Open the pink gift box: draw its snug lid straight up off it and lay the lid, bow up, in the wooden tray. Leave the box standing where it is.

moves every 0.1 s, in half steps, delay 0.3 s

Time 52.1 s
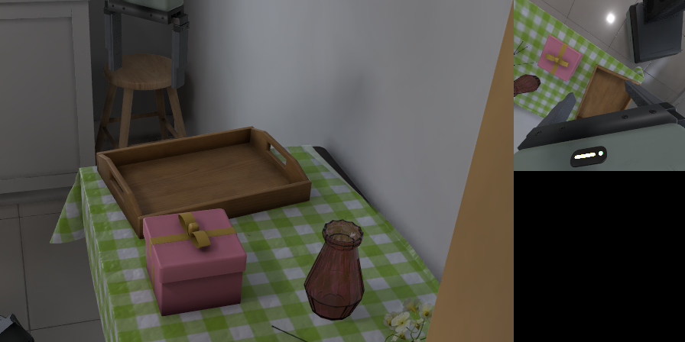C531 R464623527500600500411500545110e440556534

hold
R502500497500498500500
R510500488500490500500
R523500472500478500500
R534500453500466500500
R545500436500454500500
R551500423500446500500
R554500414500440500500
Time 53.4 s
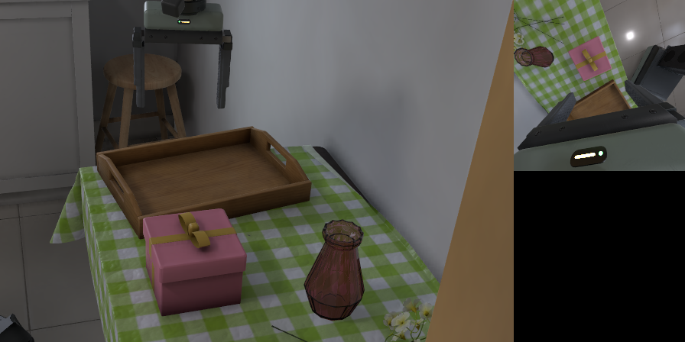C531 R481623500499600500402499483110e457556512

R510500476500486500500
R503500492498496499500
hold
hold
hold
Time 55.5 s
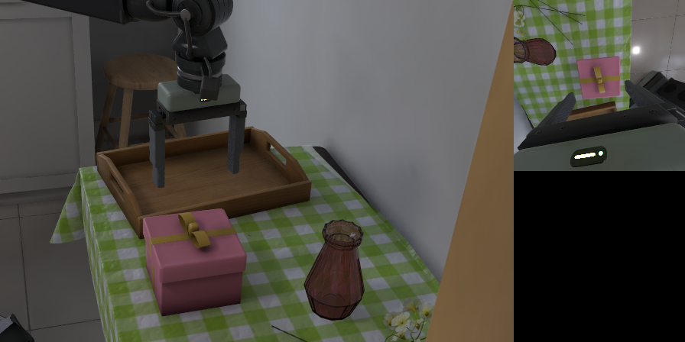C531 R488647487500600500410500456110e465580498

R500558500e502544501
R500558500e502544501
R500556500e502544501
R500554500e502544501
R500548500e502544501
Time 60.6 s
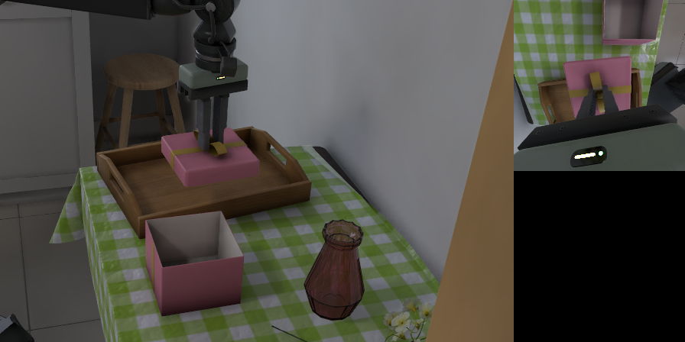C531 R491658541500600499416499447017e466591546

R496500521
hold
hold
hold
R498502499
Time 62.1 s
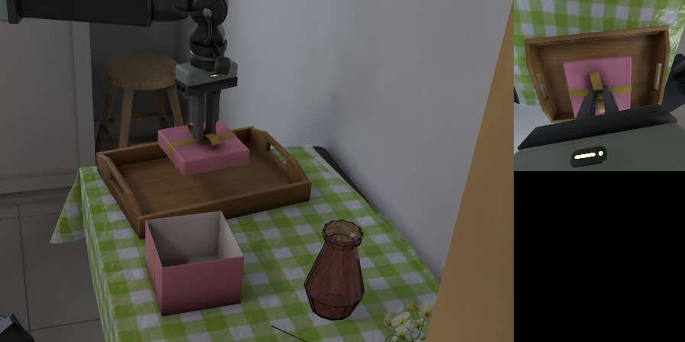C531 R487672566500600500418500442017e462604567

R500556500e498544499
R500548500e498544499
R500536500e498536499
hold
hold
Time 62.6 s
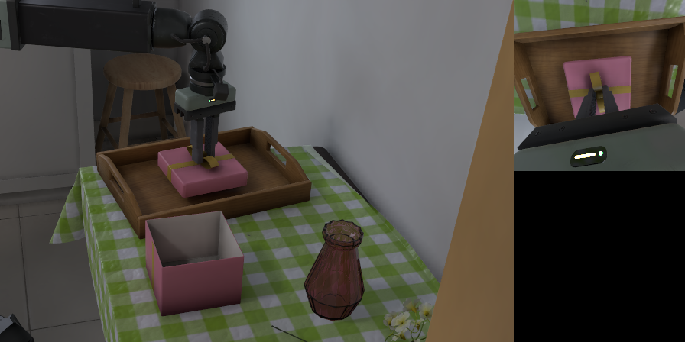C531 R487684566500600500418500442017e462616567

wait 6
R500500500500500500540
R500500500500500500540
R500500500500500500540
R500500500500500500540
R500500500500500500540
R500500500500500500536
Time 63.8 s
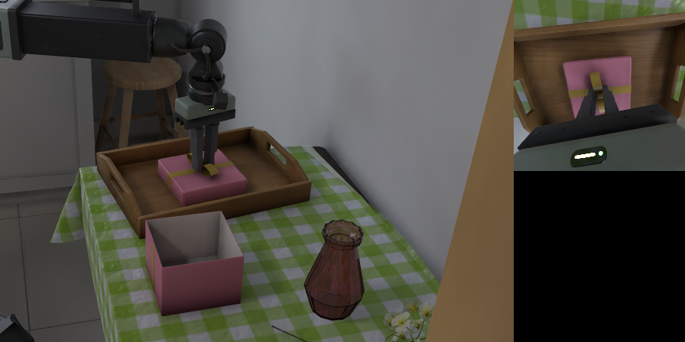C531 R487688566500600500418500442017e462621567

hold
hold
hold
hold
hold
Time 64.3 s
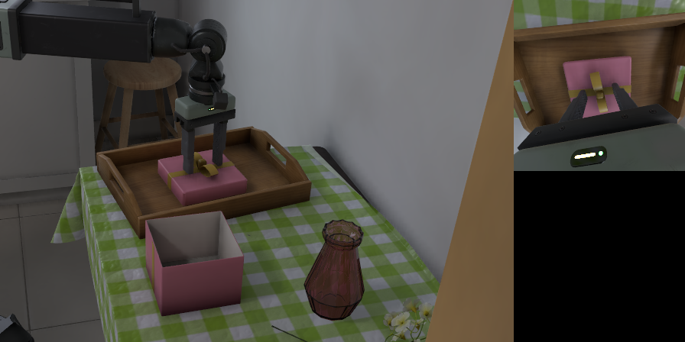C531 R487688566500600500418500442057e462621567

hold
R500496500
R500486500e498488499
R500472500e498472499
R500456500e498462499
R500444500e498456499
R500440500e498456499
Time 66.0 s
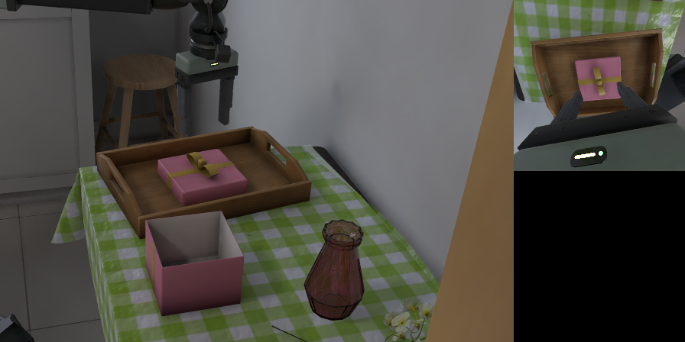C531 R487665566500600500418500442077e462598567

hold
hold
hold
hold
hold
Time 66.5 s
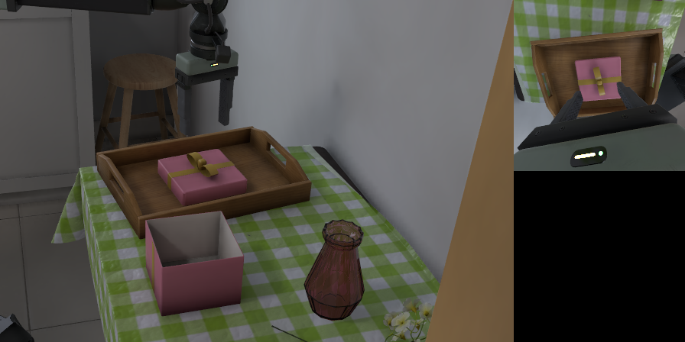C531 R487665566500600500418500442077e462598567

hold
hold
hold
hold
hold
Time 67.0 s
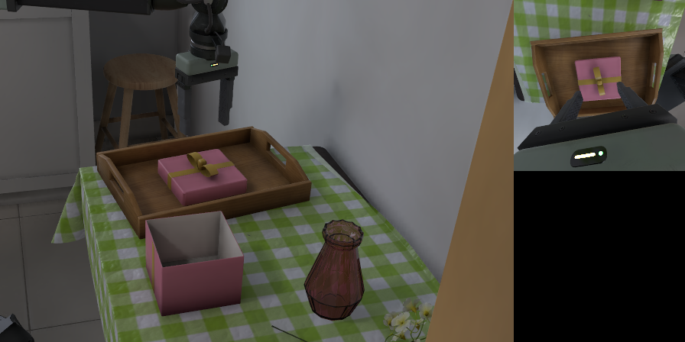C531 R487665566500600500418500442077e462598567

done
